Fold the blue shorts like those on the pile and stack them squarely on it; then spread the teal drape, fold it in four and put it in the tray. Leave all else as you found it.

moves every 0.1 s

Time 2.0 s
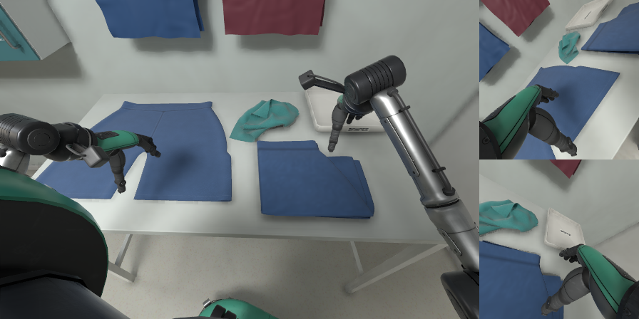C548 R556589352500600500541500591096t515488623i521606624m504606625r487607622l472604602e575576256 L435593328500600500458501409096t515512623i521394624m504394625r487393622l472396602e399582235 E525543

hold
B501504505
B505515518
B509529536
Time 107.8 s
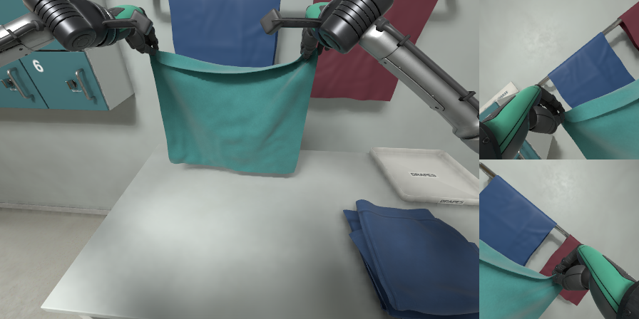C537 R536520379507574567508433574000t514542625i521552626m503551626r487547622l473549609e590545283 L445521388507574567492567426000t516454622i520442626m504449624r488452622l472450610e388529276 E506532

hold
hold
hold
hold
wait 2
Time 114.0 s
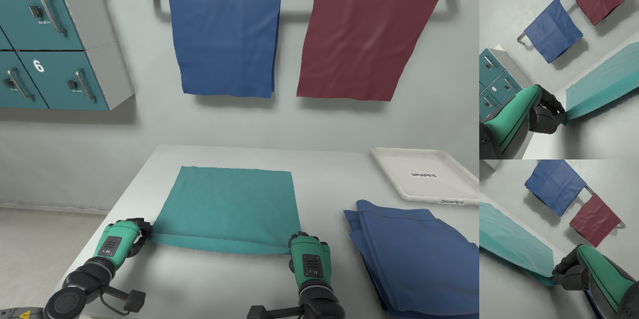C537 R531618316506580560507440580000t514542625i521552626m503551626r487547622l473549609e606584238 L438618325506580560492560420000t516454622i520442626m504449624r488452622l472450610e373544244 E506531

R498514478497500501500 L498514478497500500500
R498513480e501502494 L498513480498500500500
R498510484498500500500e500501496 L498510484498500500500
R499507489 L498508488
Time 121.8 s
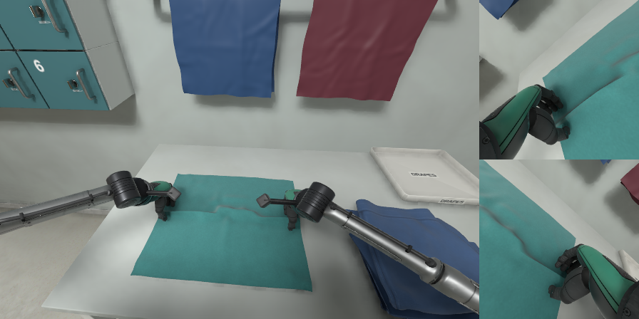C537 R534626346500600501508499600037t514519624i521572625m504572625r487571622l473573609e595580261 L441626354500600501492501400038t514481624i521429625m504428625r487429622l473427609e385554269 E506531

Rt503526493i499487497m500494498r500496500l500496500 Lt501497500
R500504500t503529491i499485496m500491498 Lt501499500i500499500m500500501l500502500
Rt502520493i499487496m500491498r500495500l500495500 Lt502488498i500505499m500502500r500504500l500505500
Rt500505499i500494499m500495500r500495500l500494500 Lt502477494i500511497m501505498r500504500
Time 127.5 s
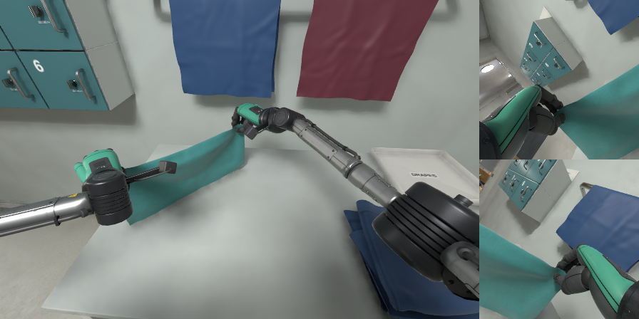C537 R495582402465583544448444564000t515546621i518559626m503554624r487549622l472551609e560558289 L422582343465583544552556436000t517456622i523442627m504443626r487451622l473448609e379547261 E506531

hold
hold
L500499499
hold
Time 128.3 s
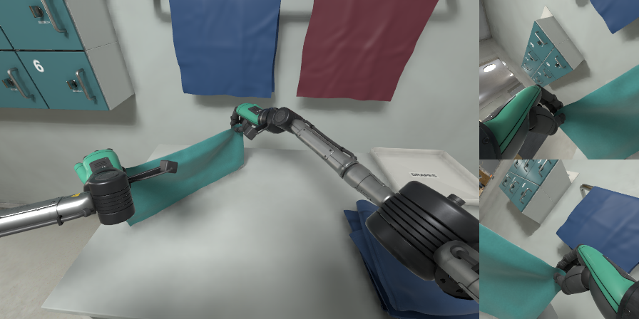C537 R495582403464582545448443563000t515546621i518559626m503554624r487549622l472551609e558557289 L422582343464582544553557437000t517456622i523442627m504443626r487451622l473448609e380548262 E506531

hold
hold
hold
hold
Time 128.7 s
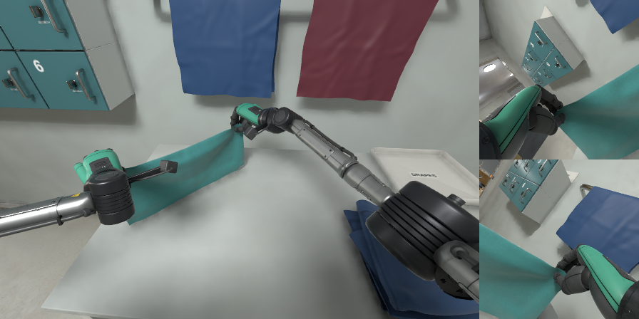C537 R495582403464582545448443563000t515546621i518559626m503554624r487549622l472551609e558557289 L422582343464582544553557437000t517456622i523442627m504443626r487451622l473448609e380548262 E506531

hold
hold
hold
hold
hold
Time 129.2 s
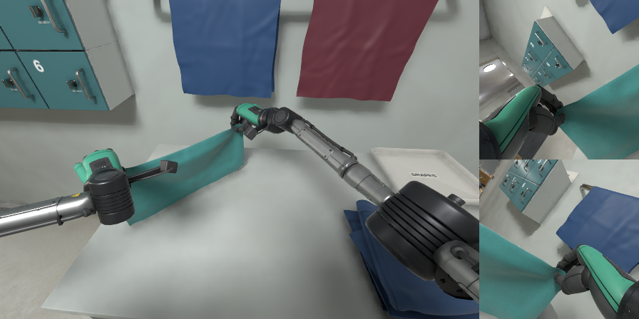C537 R495582403464582545448443563000t515546621i518559626m503554624r487549622l472551609e558557289 L422582343464582544553557437000t517456622i523442627m504443626r487451622l473448609e380548262 E506531

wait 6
L500500500
R500503499 L501503499
R501507498 L501507498
R502512496 L502513497500501501500
R503516495 L504516495
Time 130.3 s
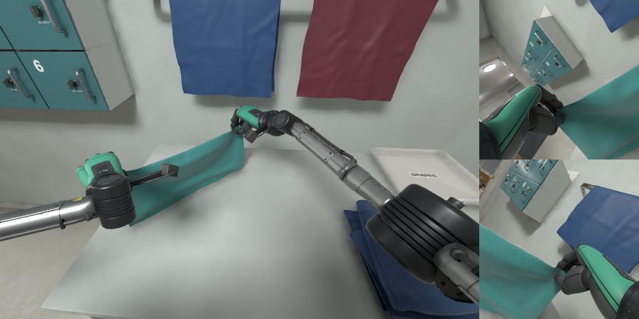C537 R495585402464582545448443563000t515546621i518559626m503554624r487549622l472551609e558559289 L422585343464582544552557436000t517456622i523442627m504443626r487451622l473448609e380549262 E506531

R505519493 L506519493
R508519491 L508519491
R509518489 L509519489
R510517487 L510517487
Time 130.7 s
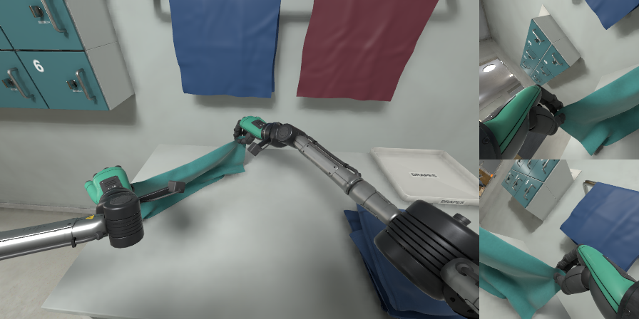C537 R498592399464582545448443563000t515546621i518559626m503554624r487549622l472551609e562565286 L425592339464582544551557436000t517456622i523442627m504443626r487451622l473448609e381552263 E506531

R510516486499499499500e521510492 L511516486
R511516485e521509492 L511515486
R512514485 L511514485499500499500
R512514485 L512513485
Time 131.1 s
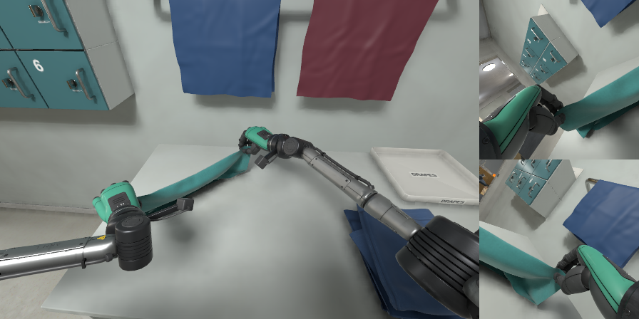C537 R502598393464583544447444564000t515546621i518559626m503554624r487549622l472551609e571569282 L430598334464582544552557436000t517456622i523442627m504443626r487451622l473448609e383556264 E506531

R512514485 L512514485
R511515485499500500500 L512515485499500500500
R512515486 L511515486
R511515486499500499500 L511515486e508509506
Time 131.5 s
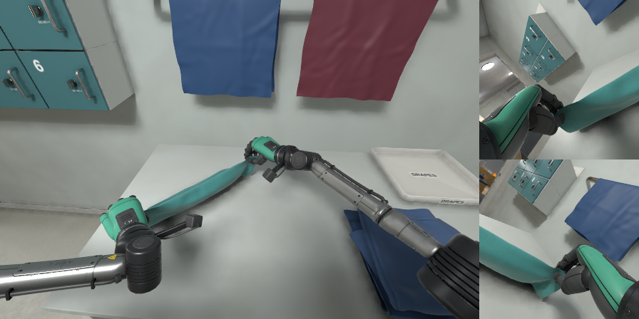C537 R506604388465583543447444564000t515546621i518559626m503554624r487549622l472551609e577573278 L434604329465583543552556435000t517456622i523442627m504443626r487451622l473448609e385560265 E506531

R511515486 L511516486499499499500
R510515486499500499500 L511515487
R511516487 L511516487498500499500e507518496
R511516487498500499500 L511516486e507526487
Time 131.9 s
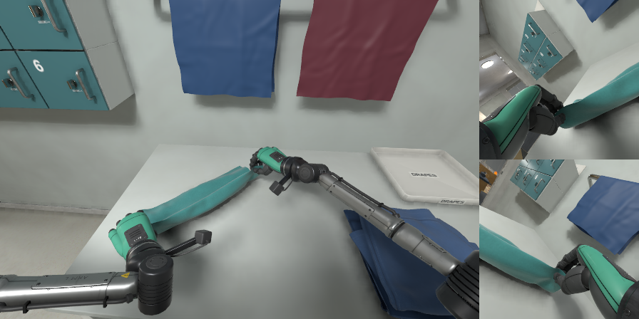C537 R511611382466584543447445565000t515546621i518559626m503554624r487549622l472551609e582576273 L439611323465584542553555435000t517456622i523442627m504443626r487451622l473448609e388565266 E506531

R511515486 L510516486499500499500e507529482
R510515485498499499500 L510516486499500499500e507527482
R511516486 L510516486499500498500e508524484
R511515487498500499500 L511515486498500498500e508521486
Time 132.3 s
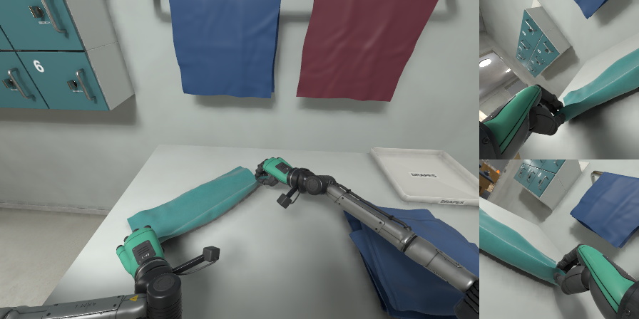C537 R516617377467585541446447566000t515546621i518559626m503554624r487549622l472551609e587578269 L443618317467585541553553434000t517456622i523442627m504443626r487451622l473448609e392576260 E506531

R510515488 L510514488e508517489
R509512489499500498500 L509512489499500499500e508514491
R507510491 L507510491e506510493
R505507494499500499500 L505508493499500499500e504507495
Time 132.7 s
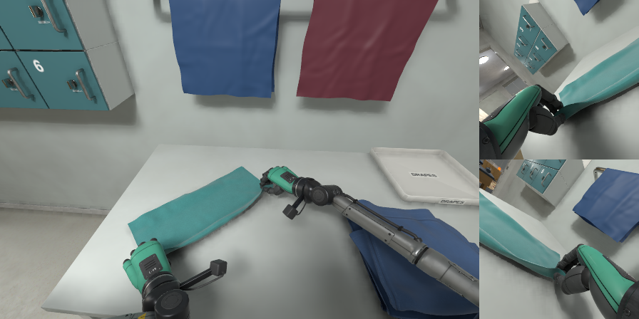C537 R519623372469586539445450567000t515546621i518559626m503554624r487549622l472551609e590579266 L447623313468586539554551433000t517456622i523442627m504443626r487451622l473448609e394582256 E506531

R502504497 Le502504497
R501502498
hold
hold
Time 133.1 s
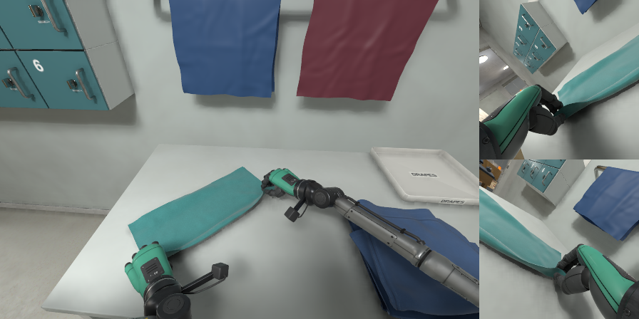C537 R520624371469587539445450567000t515546621i518559626m503554624r487549622l472551609e591580265 L448624312469587539555550433000t517456622i523442627m504443626r487451622l473448609e395583255 E506531

hold
R499498500498500499500t503519491 L501498499499500499500
R500497499497500498500t502508496i502490496m501502499r499509501l498508502 L501497499497500498500t500490496i498510496m500501499r499491501l498493502
R500495499496500497500t500482503i503511500m501516501r499523502l497522503 L501496499496500497500t499516503i499488500m500488500r499476502l498481503
R501495499496500497500t499463504i502528500m501528502r498534501l500532501 L501496499496500497500t498537503i499472499m500475500r498466501l498469501
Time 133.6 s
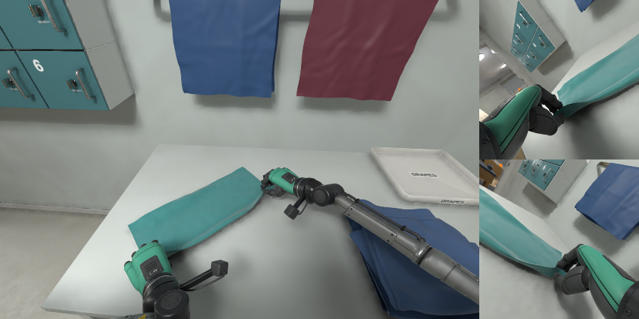C537 R520623371471589536444454569000t516544621i520559626m504558624r486558623l470560611e591579266 L448623312471589536556546431001t516456622i522441626m504440626r486442623l471441611e394582255 E506531

R501494499496500497500t499459503i501528500m500530501r500531499l503525499 L501495498496500497500t499540502m501470499r500470499l500473499
R501495499496500497500i500520499m500520500r502519498l503517497 L501495498496499497500t499528500i499479499m500479500r502482498l502482497
R501496499496500497500t500488499i500508499m500510499r502509498l501510497 L501496499496499497500t500511499m500490499r502491498l502490497
R501496499497500497500l500507498 L501496499497500497500l502494498
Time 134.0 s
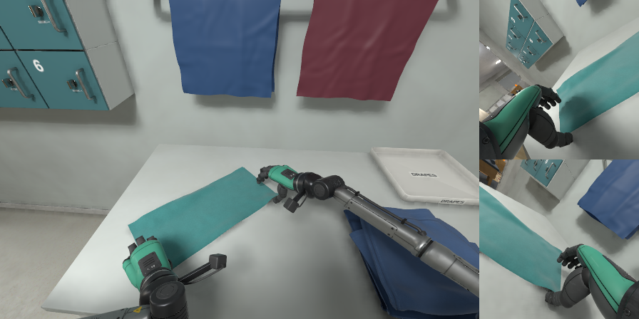C537 R521621370475592531442460571068t515505624i521588626m504588626r487589622l472588610e591577267 L449621311474592531558540429069t515495624i521412626m504412625r487412622l472414610e394582255 E506531

R501497499498500498500 L501497499498500498500i500499500m500499500l500494498
hold
hold
R500500500
Rt500501500
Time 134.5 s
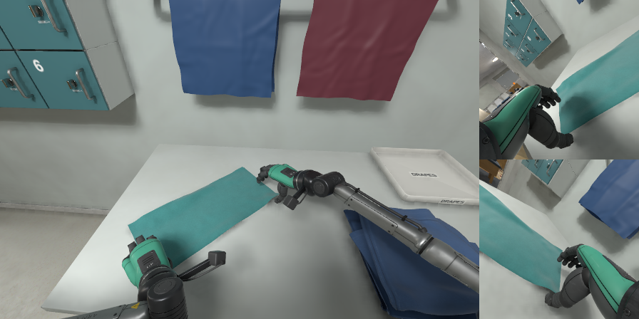C537 R521621370476593529441462572070t515504624i521589626m504589625r488590622l472592608e591576268 L449621310476593529559538429070t515496624i521411626m504410625r488410622l473410609e394581255 E506531

R499498500499500499500 L499498501499501499500
R499495500498501498500 L498496502497502498500
R499491499496502497500 L497492504495504496500
R500488499495503496500 L497488505493506495500
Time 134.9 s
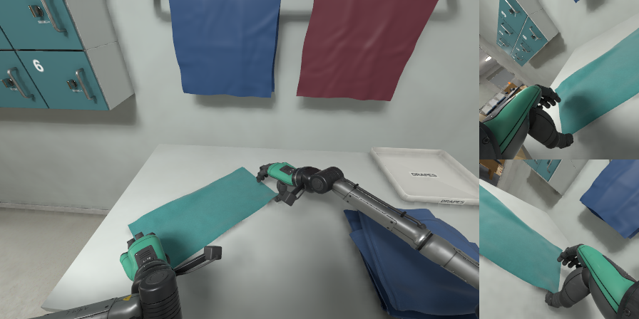C537 R521619370479594527442466574069t515505624i521589626m504589625r488590622l472592608e591576269 L448619311479594526558533426070t515496624i521411626m504411625r488410622l473410609e391579255 E506531

R501486498494505495500e501490507 L495485508492508494500
R501485496493508495500 L494484510492510494500
R502485493492511496500 L494484513492511495500
R503484490492513496500 L494485515493512496500
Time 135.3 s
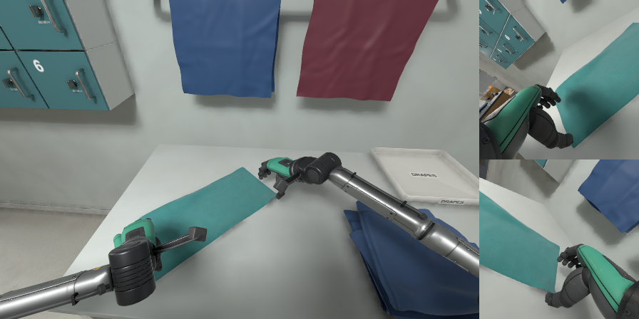C537 R522613367488598518450478584069t515505624i521589626m504589625r488590622l472592608e591573271 L447613316490598516548519414070t515496624i521411626m504411625r488410622l473410609e385570254 E506531

R504485488493514496500 L494486517493512496500
R504487486494513496500 L494487517494512497500
R504490487494511497500 L495490516495510497500
R503492489495508497500 L496492513497507498500
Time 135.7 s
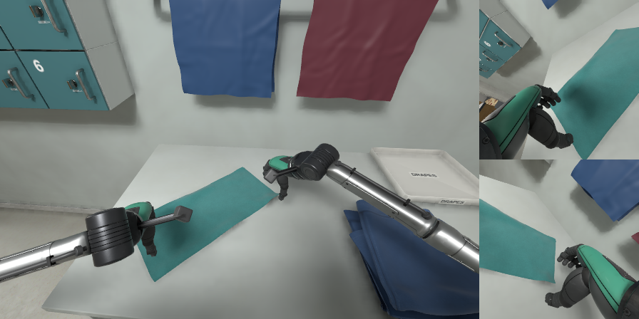C537 R524609362494599512462487592069t515505624i521589626m504589625r488590622l472592608e592572271 L445609321495599510536511407070t515496624i521411626m504411625r488410622l473410609e380561253 E506531

R502495493497505498500 L497495509498504498500
hold
L499499501500501500500
hold
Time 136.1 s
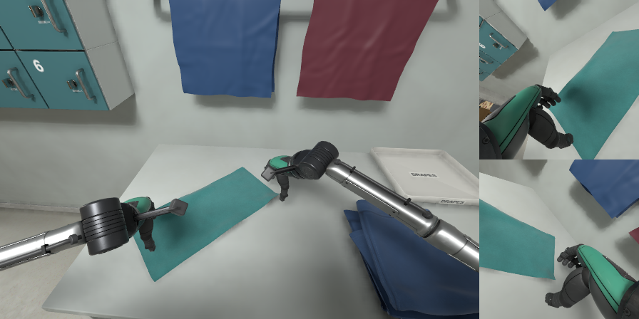C537 R524608361497599510466490594069t515505624i521589626m504589625r488590622l472592608e592571271 L444608323497600508532508406070t515496624i521411626m504411625r488410622l473410609e379558253 E506531

L500500500
R500500499500501500500t500499500i500501500m500501500r500501500l500501500 Lt500501500i500499500m500499500r500499500l500497499
R500500498500502501500 L500500503500502499500
R499500496499503501500 L501499508500505499500
R498499493499505501500m500501500 L501499513500510498500
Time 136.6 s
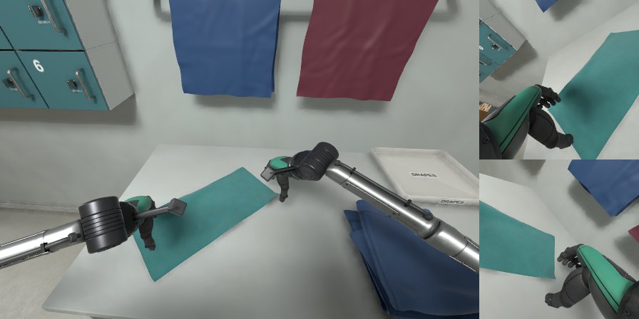C537 R524608360496599509469490594071t515504624i521590626m504590625r488591622l473591609e592572270 L444608325498600508530508405072t515497624i521410626m504410625r487409622l473408608e379558253 E506531

R496499491499508502500 L502500517499513498500
R494500490499510503500 L502500521499515497500
R492500490499510503500 L503499523499516497500
R491501490499510502500 L503499523500517497500
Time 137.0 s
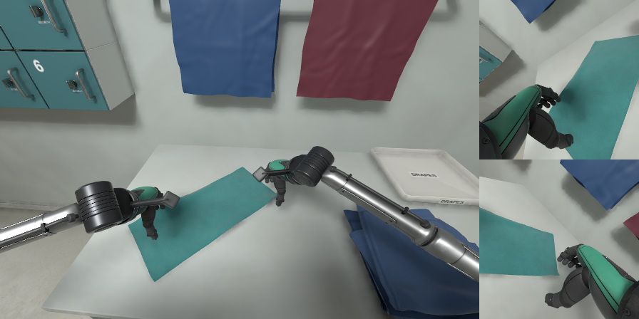C537 R522608356494599509481490598071t515504624i521590626m504590625r488591622l473591609e592574269 L445608332502600506511506401072t515497624i521410626m504410625r488409622l473408608e378556253 E506531

R490500490499510502500 L503499523500518497500
R488501489499511503500 L503499523500518496500
R487500490499511503500 L503500523499518496500e503499508
R487501491499510503500 L504500522500517496500
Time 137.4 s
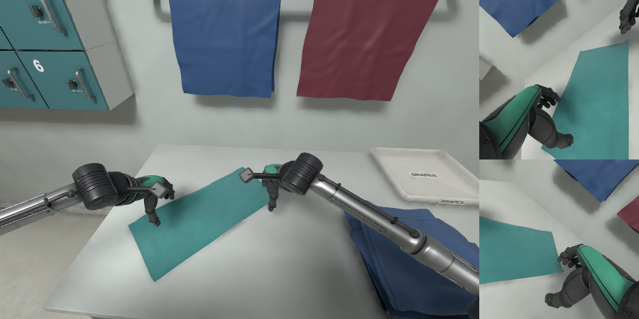C537 R518608352491599509496491600071t515504624i521590626m504590625r488591622l473591609e589577269 L447608342508600503486504401072t515497624i521410626m504410625r488409622l473408608e379556255 E506531

R486501491499510502500e489504504 L504499522500517497500
R486502491499511502500 L504500522500517497500
R485500492499511503500 L505499522499518497500
R484501492499511503500 L505500521499517497500
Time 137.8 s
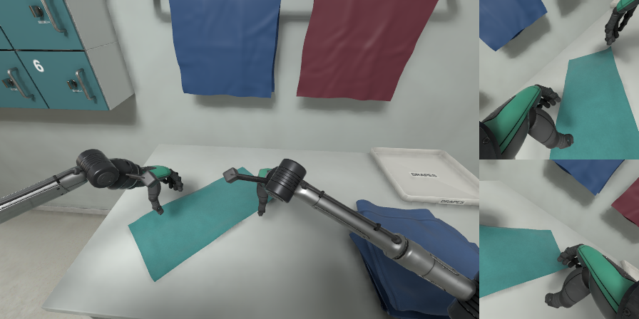C537 R512609349489599509511492599071t515504624i521590626m504590625r488591622l473591609e584579270 L449608350512599500463504407072t515497624i521410626m504410625r488409622l473408608e382558261 E506531

R483501492499511502500 L506499522500517497500
R479502492500513502500 L507501522500517497500
R476503493500515502500 L510501524499518498500
R470503493500516502500 L514503524499518498500
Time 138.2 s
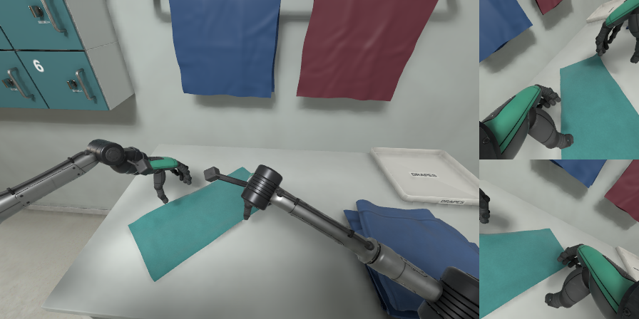C537 R504609346487599511529494595071t515504624i521590626m504590625r488591622l473591609e575582272 L451608359515599495442504419072t515497624i521410626m504410625r488409622l473408608e389563269 E506531

R467503493500517502500 L517504524499518498500
R466504493500517502500e459501507 L517507523499517499500
R468505494500517502500 L517508521499517499500
R473506495501517502500 L515509517499518499500
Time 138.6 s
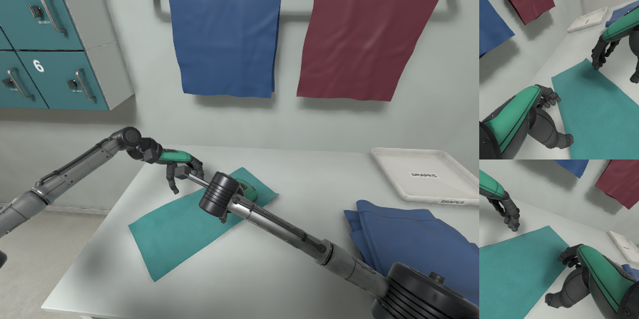C537 R493611343487598513548495587071t515504624i521590626m504590625r488591622l473591609e559583274 L457610367515598489426504433072t515497624i521410626m504410625r488409622l473408608e403566281 E506531

R478510495501516502500e469497503 L512512512499517499500
R487515497500512501500e483494505 L507516506500513499500
R495519500500507500500e494493506 L503522502500508500500
R499523500500503500500e501496504 L500525500
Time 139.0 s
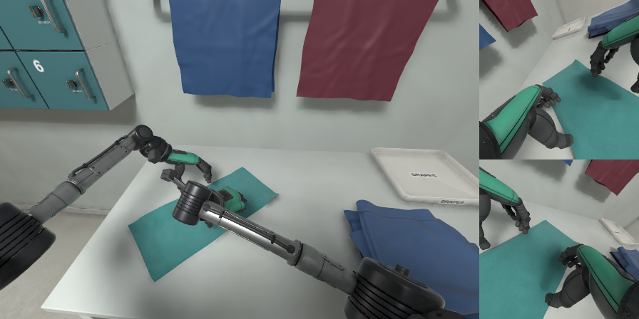C537 R485617342488598516565495576071t515504624i521590626m504590625r488591622l473591609e550582276 L461617372514598484413505451072t515497624i521410626m504410625r488409622l473408608e414567289 E506531

R500522500e502500500 L500523500
R501515499e502502499 L500515500
hold
hold
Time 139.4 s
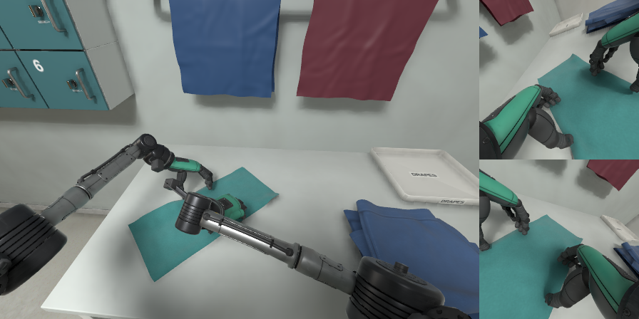C537 R485623342488598517566495575071t515504624i521590626m504590625r488591622l473591609e551582276 L461623372514598484413504452072t515497624i521410626m504410625r488409622l473408608e417568289 E506531

hold
hold
R500502500 L500501498
R501505499 L502504496
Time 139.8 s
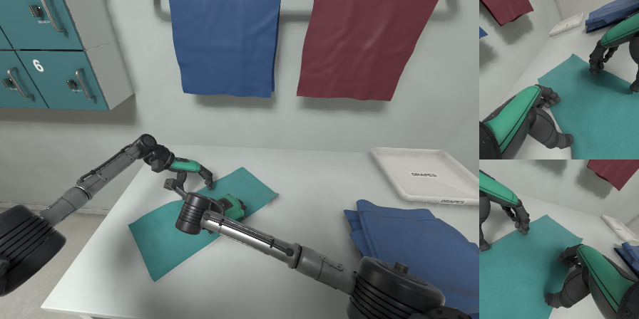C537 R485623342488598517566495575071t515504624i521590626m504590625r488591622l473591609e551582276 L461623371513598484413504451072t515497624i521410626m504410625r488409622l473408608e416568289 E506531

R501506498 L502505496
R501505498 L503505496
R501503499
hold
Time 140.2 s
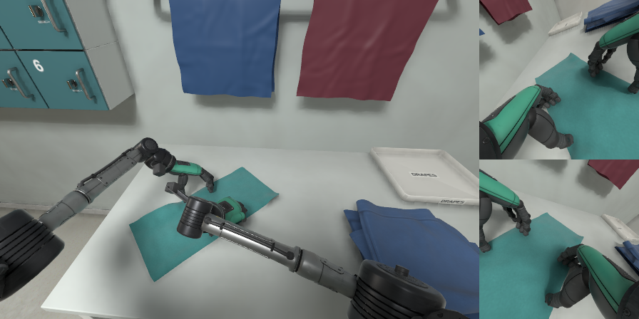C537 R485625342488598517566495575071t515504624i521590626m504590625r488591622l473591609e551583275 L462625370513598484413504451072t515497624i521410626m504410625r488409622l473408608e416570288 E506531

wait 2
R500500500 L500501499
R500501501 L501502499
R500503501 L501503499
R499503500 L501504499
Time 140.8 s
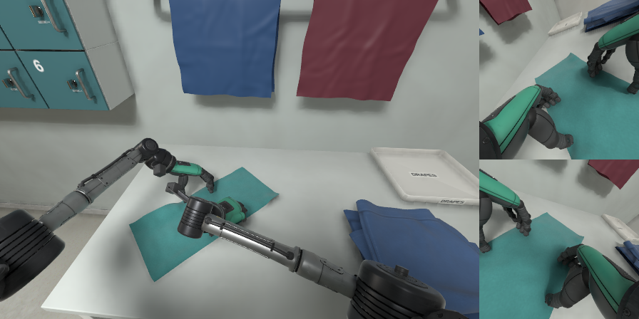C537 R485626342488598517566495575071t515503624i521590626m504590625r488591622l473591609e551583275 L463625370513598485413504451073t515497624i521410626m504410625r488409622l473408608e416570288 E506531

R499503500
L500504500500500499500
Lt501499501
R500503500t501499500
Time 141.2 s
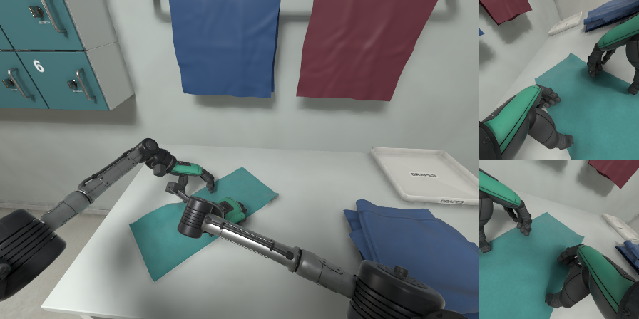C537 R485626342487598516566496575071t515504624i521590626m504591625r488591622l473591609e551583275 L463625370513598485413504452073t515498624i521410626m504410625r488409622l473408608e416570288 E506531

hold
L499504499t501498500
Lt500497500i500501500m500501500r500504500l500504501
Lt500492500i500504500m500502500r500506500l500505501
Lt501487500i500507500m500504499l500505501
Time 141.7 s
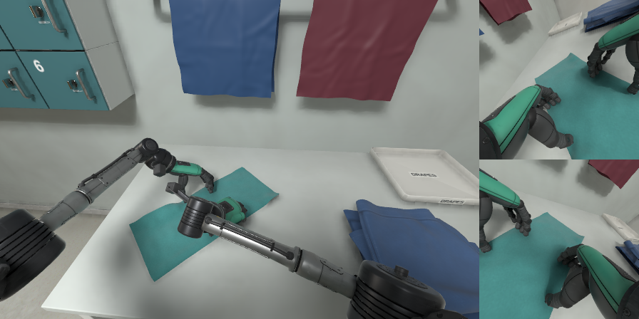C537 R485626342487598516566496575071t515503624i521590626m504591625r488591622l473591609e551583275 L462625370513598484413504452069t515496624i521412626m504411625r488414622l473412609e416570288 E506531

Lt500490500i500505500m500504500r500504500
Rt500506500i500496500m500494500r500494500l500495501 Lt500483500i500508500m500506500r500504500l500504500
Rt500512500i500490500m500489500r500489500l500495501 Lt501474496i500514499m500510499r500506500l500506500
Ri500489500m500488500r500489500l500496500 Lt501471494i500516498m500511498r500506500l500506500
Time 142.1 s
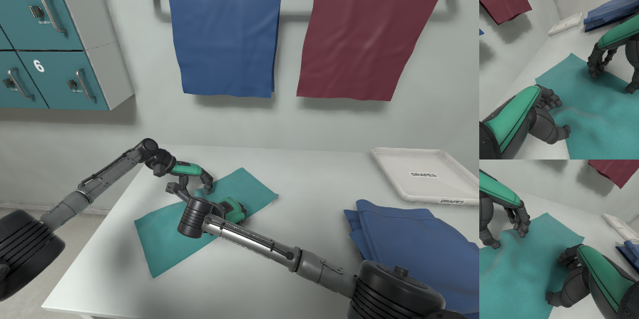C537 R485626342487598517566496575059t516509624i521583626m504584625r488583622l473584611e551583275 L462626370513598484413504452037t517474623i521425625m504420625r488419622l473418609e416570288 E506531

R500504501t500507500i500498500m500499500r500496500l499499499 Lt501475493i500516497m500513498r500509500l500508500
Rt500518498i500493499m500496499r500497500l499497498 Lt500491498i500509499m500510500r500512500l500511500
Rt501529494i500487498m500493499r500496500l499496498 L499503500500500500500t499503502i500503500m500507501r500513500l500511500
Rt502530493i500485498m500491499 L499503500t499508504i500500501m500504501r500511500l500509500
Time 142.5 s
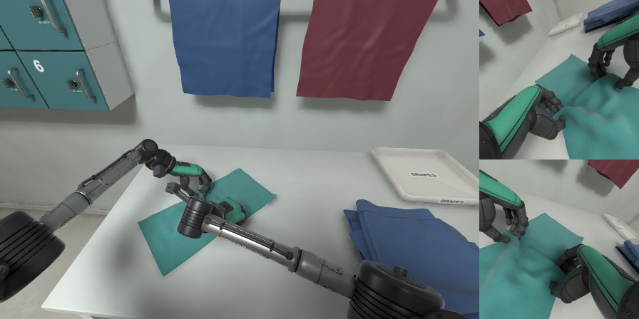C537 R485626342488598517566495575028t516532621i521572624m504578624r488578622l473578610e551583275 L463626370514598485413506452013t516462621i521436624m504432624r488430622l473430609e416570288 E506531

Rt501518495i500489498m500490499r500493500l499495499 Lt499508503m500503501r500508500l500506500
Rt500502501i500496500m500492500r500491500l500493500 Lt499506502i500499501r500506500l500504500
Rt499493504i500500501r500491500l500492500 Lr500505500l500504500
Rt499500501i500496500m500494500r500492500l500493500 Lt500502500i500501500m500501500
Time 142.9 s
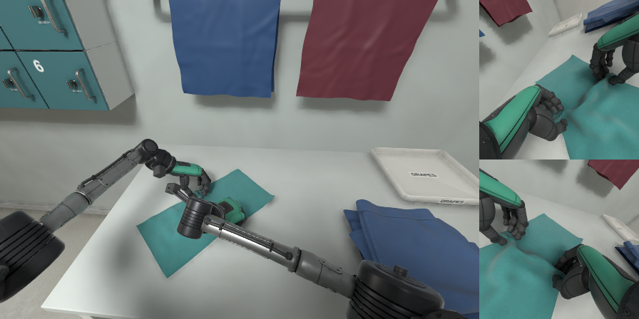C537 R485626342488598517566495575014t516538621i521566624m504569624r488569621l473571609e550583275 L463626370514598486413506452018t516468623i521435625m504434625r488436622l473436609e416570288 E506531

Rt501512496i500490498m500492499r500494500l500494500 Lt500501501i500501500m500501500r500503500
Rt501512496i500491498r500495500 L499504499t500502501l500501500
Rt500505499i500496499m500496500r499496500l500496500 Lt499503501
Rt499498501i500499500r499496501l500496500 Lr499503500l500501500
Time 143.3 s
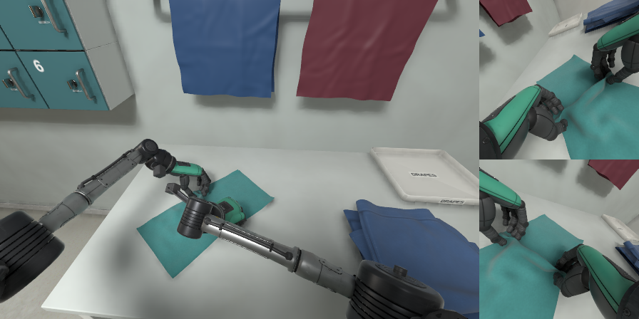C537 R485626342488598517566495575002t517544620i521560623m504563624r488564621l472565609e550583275 L463626370514598486413506452018t516468623i521436625m504436625r488438622l473437609e415570288 E506531

Rt499495503i500500501m500499501
R500504499t499494503i500501501m500500501r500497500l500498500 Li500499501
Rt499494503r500497500l500498500 Lt500503501
Rr500496500l500498500 L498505500r500501500
Rt500497501l500498500 Ll500501500
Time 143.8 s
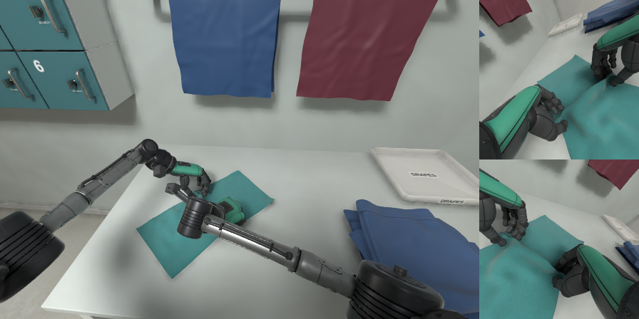C537 R485626343488598517565495575009t515537623i521561624m504561624r488560621l472561609e550583275 L463626370514598485413506452019t516470623i521435626m504436625r487439622l473438609e416570288 E506531

Rt500497501r499500500l500498500 Li500501500r500502500
Ri500501501
hold
Rt500498500r500501500 Lm500501501
Rt500501500i500498500m500499501 Lt499499500i500501499m500501500
Rt501511497i500494498m500497500r501500500 Lt500490497i500506498m500504499
Rt502521492i499489496m500494499r500499500 L498504500t501479493i500512496m500507497l500501500
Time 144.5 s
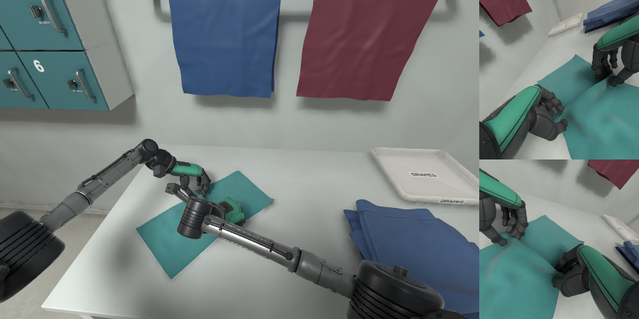C537 R485626342488598517566495575004t516540623i521559624m505560624r488560621l472559609e550583275 L463626370514598485412505452012t516465622i521439624m504438624r487440622l473439609e416570288 E506531

R500503500t503525489i499487495m500493498r500498500l500499500 Lt502474490i500514495m500508497
Lr500502500
R500504499m500494498r500498500 Li499510497m500505499l500501500
Rt502520490i500488495m500494498l500499500 L498504500m501505499r500502500l500502500
Rm500493498r500498500 Lt502484493i499511496m501506498
